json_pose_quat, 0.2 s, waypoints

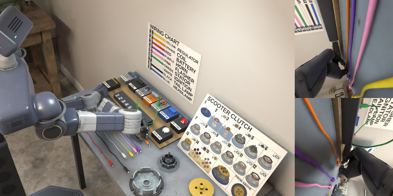R 503 -200 29, -5 -84 -54, 99 -9 4, 4, tips 15 33 124, 16 60 126, 7 44 74, -10 40 66, -21 39 60. L 482 243 10, 4 84 -54, -100 1 -6, 0, tips 14 -36 124, 16 -57 126, 6 -45 63, -10 -43 56, -22 -42 51. Base. Camera -101 -1022 1114, 46 62 -63, 82 -57 4
{"right": {"position": [0.503, -0.200, 0.029], "rotation": [0.336, 0.656, 0.584, -0.340], "gripper": 0.004, "thumb": [0.015, 0.033, 0.124], "index": [0.016, 0.060, 0.126], "middle": [0.007, 0.044, 0.074], "ring": [-0.010, 0.040, 0.066], "little": [-0.021, 0.039, 0.060]}, "left": {"position": [0.482, 0.243, 0.010], "rotation": [0.360, -0.625, 0.614, 0.320], "gripper": 0.000, "thumb": [0.014, -0.036, 0.124], "index": [0.016, -0.057, 0.126], "middle": [0.006, -0.045, 0.063], "ring": [-0.010, -0.043, 0.056], "little": [-0.022, -0.042, 0.051]}, "base": [0.000, 0.000, 0.000]}

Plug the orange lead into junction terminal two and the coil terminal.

{"right": {"position": [0.507, -0.207, 0.028], "rotation": [0.339, 0.651, 0.590, -0.338], "gripper": 0.007, "thumb": [0.015, 0.031, 0.124], "index": [0.016, 0.063, 0.126], "little": [-0.021, 0.039, 0.059]}, "left": {"position": [0.481, 0.243, 0.010], "rotation": [0.359, -0.625, 0.615, 0.321], "thumb": [0.016, -0.051, 0.120], "index": [0.019, -0.040, 0.119], "little": [-0.021, -0.041, 0.051]}}
